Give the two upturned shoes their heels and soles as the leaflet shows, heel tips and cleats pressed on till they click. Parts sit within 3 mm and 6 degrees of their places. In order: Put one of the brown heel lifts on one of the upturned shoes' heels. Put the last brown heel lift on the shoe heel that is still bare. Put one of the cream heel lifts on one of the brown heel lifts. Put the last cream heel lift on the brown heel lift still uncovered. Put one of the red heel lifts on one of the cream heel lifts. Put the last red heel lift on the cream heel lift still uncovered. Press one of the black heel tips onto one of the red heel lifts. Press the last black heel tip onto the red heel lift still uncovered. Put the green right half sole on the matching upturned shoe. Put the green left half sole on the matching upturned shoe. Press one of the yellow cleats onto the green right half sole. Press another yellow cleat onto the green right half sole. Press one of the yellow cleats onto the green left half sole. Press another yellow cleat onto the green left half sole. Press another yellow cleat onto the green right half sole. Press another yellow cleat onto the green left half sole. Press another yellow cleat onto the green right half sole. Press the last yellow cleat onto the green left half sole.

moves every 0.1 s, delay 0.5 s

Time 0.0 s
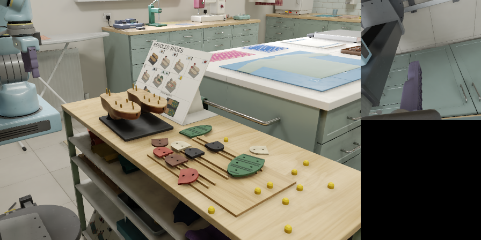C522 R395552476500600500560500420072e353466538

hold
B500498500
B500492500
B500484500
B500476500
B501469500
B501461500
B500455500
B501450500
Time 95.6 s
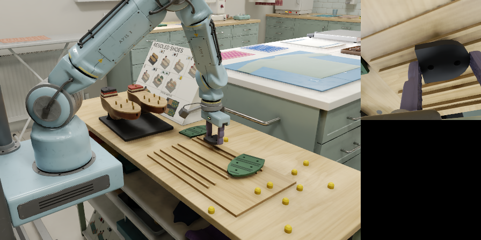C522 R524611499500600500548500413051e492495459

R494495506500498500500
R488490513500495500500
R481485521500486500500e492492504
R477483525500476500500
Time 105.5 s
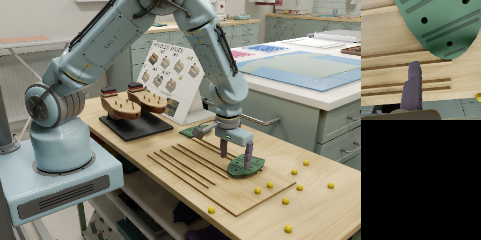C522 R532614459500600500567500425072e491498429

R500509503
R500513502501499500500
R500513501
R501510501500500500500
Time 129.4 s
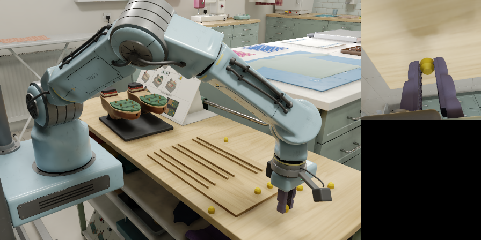C522 R554611400500600500580500560014e484515394

R476486545
R476486545
R476487546
R476488547e494483522
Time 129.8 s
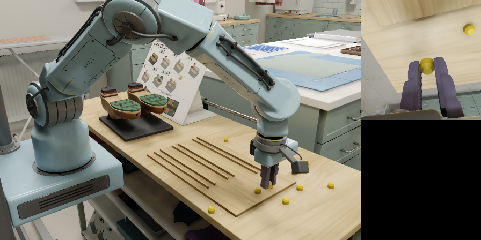C522 R546603416500600500580500560014e480503401

R476489546e494485521
R476490546
R476490546
R476491546
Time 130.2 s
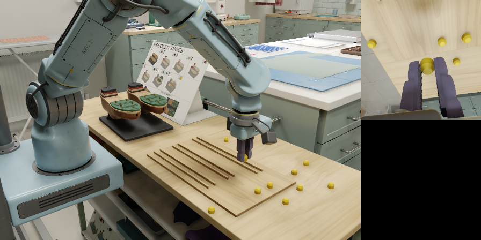C522 R535597436500600500580500560014e477493411

R475491546
R476492546
R477493546
R476494546e500495525
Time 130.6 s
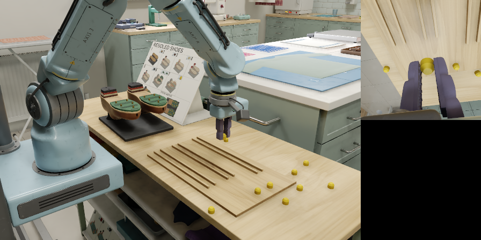C522 R525592456500600500580500560014e474486422

R476494547e501496525
R476494546e501497527
R476495547e501498529
R476496546e502500529
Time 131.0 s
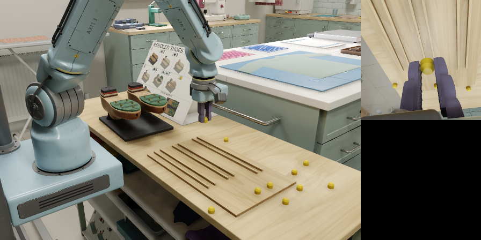C522 R514588477500600500580500560014e473481435

R477496546e504502529
R476497548
R476498548
R476499546
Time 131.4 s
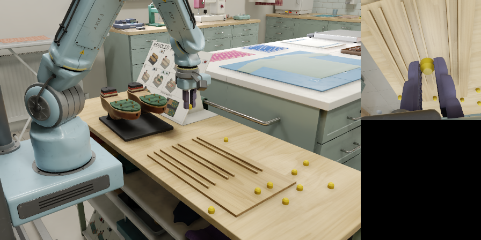C522 R503586498500600500580500560014e473480447

R476501546
R476503548
R476505547
R478508544e505515537
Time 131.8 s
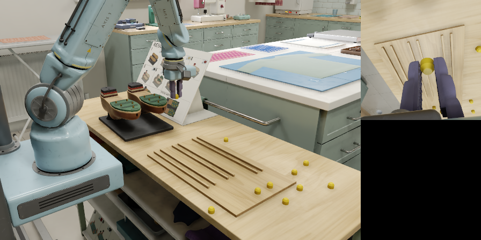C522 R492584519500600500580500560014e474481461

R480511539e505516535
R486511528e503513527
R491509517
R496505508
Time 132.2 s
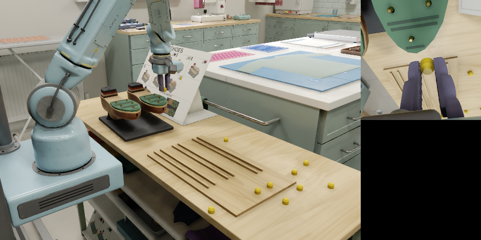C522 R482585540500600500580500560014e476485477

hold
hold
R500500500
hold
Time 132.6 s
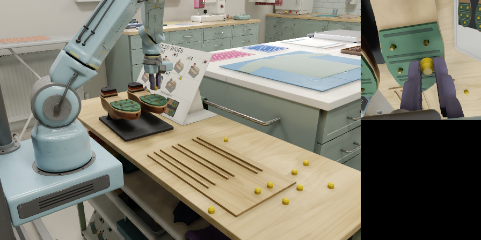C522 R474589555500600500580500560014e477491489

R500501500
R500503499
R500506499
R500508500
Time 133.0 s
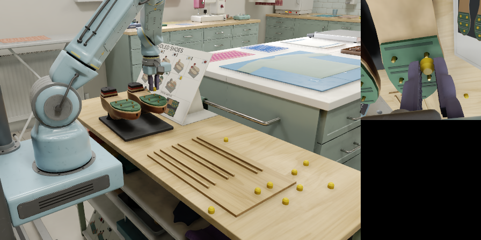C522 R473590557500600501580500560014e477491490

R500508500
R500507500
R500507500
R500507500
hold
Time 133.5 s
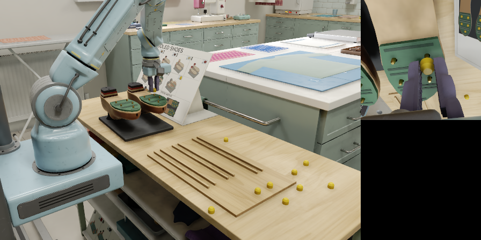C522 R473592556500600501580500560014e478492491

hold
R500502500
R500499500
hold
